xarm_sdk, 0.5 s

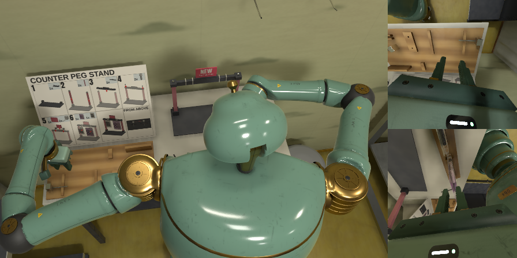R 345 5 173, -20 31 -93, -86 -51 1, 18. L 202 569 130, 4 -4 -100, 5 100 -4, 32. Base. Camera -277 90 1232, 51 3 -86, 6 -100 0
right.set_servo_cartesian([344.6, 4.7, 172.8, 179.5, 21.6, -59.2])
right.set_gripper_position(136)
left.set_servo_cartesian([202.1, 569.2, 129.8, -177.8, 2.4, 177.4])
left.set_gripper_position(247)
base.move(0.0, 0.0, 0.0)

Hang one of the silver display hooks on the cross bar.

right.set_servo_cartesian([345.7, 4.8, 173.5, 179.5, 21.6, -59.2])
left.set_servo_cartesian([168.2, 641.1, 73.4, -179.7, -0.2, 186.1])
base.move(-0.1, 0.1, 0.0)
